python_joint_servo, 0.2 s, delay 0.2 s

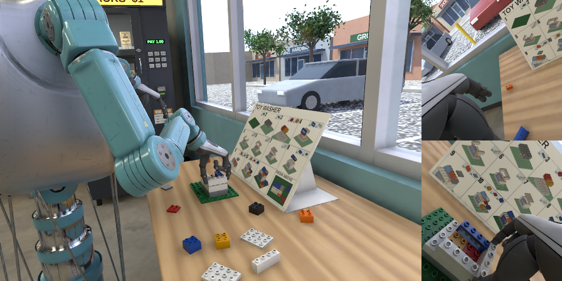R joints 10 30 -35 118 -8 -87 65, 414 -224 67, 1 -1 -100, 91 -42 1, 39, tips 15 10 124, 16 82 125, 6 45 63. L joints 18 -6 -27 137 -18 -115 15, 396 104 243, 0 0 -100, -100 0 0, 96, tips 15 12 123, 21 -106 124, 4 -106 125. Torso joints 318. Base. Camera -122 -809 385, 64 73 -24, 74 -67 -7
right.servo_j([0.176, 0.516, -0.613, 2.064, -0.143, -1.513, 1.141])
right.gripper.move(0.039)
right.move_thumb(0.015, 0.010, 0.124)
right.move_index(0.016, 0.082, 0.125)
right.move_middle(0.006, 0.045, 0.063)
left.servo_j([0.319, -0.113, -0.473, 2.391, -0.322, -2.011, 0.254])
left.gripper.move(0.096)
left.move_thumb(0.015, 0.012, 0.123)
left.move_index(0.021, -0.106, 0.124)
left.move_middle(0.004, -0.106, 0.125)
torso.move(0.318)
base.move(0.000, 0.000, 0.000)

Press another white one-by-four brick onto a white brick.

right.servo_j([0.166, 0.512, -0.618, 2.026, -0.152, -1.473, 1.151])
right.gripper.move(0.024)
right.move_thumb(0.017, 0.037, 0.120)
right.move_index(0.017, 0.057, 0.121)
left.servo_j([0.322, -0.114, -0.473, 2.385, -0.322, -2.011, 0.254])
